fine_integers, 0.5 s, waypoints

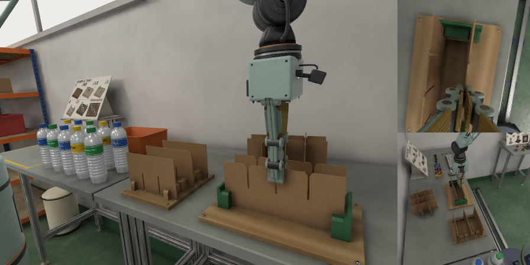R 431 -712 124, 0 0 -100, -100 -1 0, 2. Camera -53 -844 325, 80 56 -20, 56 -83 -7
43105,-71163,12436,-22301,22112,26,217

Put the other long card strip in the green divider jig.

43101,-71154,12440,-22299,22109,30,2000
